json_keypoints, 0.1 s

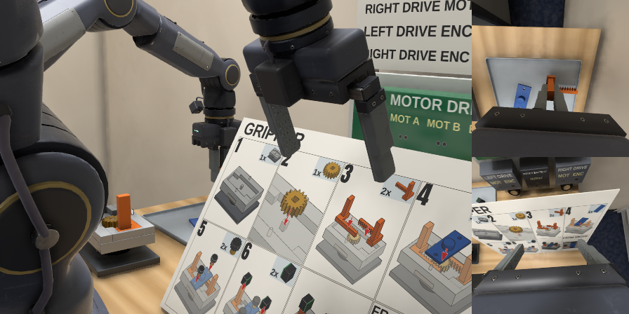R 352 -240 272, 42 0 -91, -1 -100 0, 110. L 633 322 84, 0 0 -100, 100 -8 0, 11. Base. Camera -29 -571 379, 61 76 -22, 79 -62 1
{"right": {"points": [300.7, -240.3, 380.4, 352.0, -175.3, 272.0, 351.3, -305.3, 271.6]}, "left": {"points": [633.0, 322.4, 203.6, 649.1, 321.3, 83.7, 617.8, 323.6, 83.5]}, "base": [0.0, 0.0, 0.000]}

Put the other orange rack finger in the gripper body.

{"right": {"points": [300.8, -240.4, 380.3, 352.1, -175.4, 271.9, 351.4, -305.4, 271.5]}, "left": {"points": [632.7, 322.8, 206.7, 643.0, 322.1, 86.8, 623.1, 323.6, 86.7]}, "base": [0.1, 0.0, 0.000]}
